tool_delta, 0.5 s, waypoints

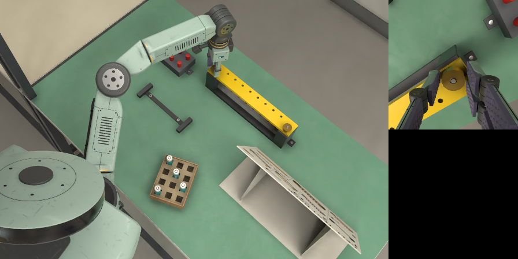R 114 1242 832, 0 100 0, -20 0 98, 35. Base. Camera 1367, 3 90 43, 100 -3 0

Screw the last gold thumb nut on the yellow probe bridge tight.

R500500499500500528465 B500500500
